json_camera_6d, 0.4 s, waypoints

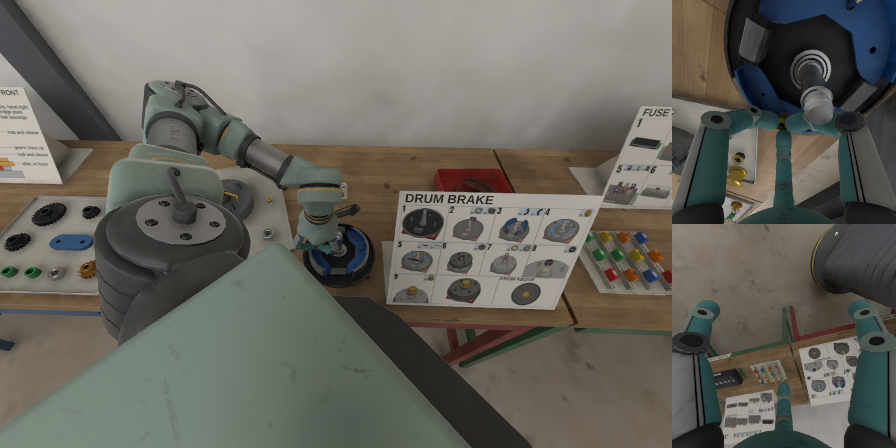R 523 249 92, 0 59 81, -67 -60 44, 142, tips 0 -82 147, 71 41 147, -71 41 147. L -48 54 688, -8 50 86, 81 54 -24, 11, tips 0 11 132, 13 -7 134, -12 -7 133. Base. Head 48 54. Camera 681, 0 -59 -81
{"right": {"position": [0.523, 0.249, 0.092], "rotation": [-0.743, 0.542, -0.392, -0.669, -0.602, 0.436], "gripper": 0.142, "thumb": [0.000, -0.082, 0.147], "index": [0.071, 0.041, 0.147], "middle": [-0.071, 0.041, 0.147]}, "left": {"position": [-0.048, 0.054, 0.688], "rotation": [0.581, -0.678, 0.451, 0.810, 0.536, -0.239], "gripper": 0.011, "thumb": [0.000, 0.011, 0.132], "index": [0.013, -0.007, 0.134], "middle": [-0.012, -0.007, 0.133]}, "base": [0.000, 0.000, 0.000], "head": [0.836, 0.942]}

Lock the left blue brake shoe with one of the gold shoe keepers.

{"right": {"position": [0.523, 0.249, 0.092], "rotation": [-0.743, 0.542, -0.392, -0.669, -0.601, 0.437], "gripper": 0.142, "thumb": [0.000, -0.082, 0.147], "index": [0.071, 0.041, 0.147], "middle": [-0.071, 0.041, 0.147]}, "left": {"position": [-0.047, 0.055, 0.689], "rotation": [0.582, -0.678, 0.450, 0.810, 0.536, -0.240], "gripper": 0.000, "thumb": [0.000, 0.004, 0.126], "index": [0.000, 0.001, 0.123], "middle": [0.000, 0.000, 0.123]}, "base": [0.000, 0.000, 0.000], "head": [0.836, 0.942]}
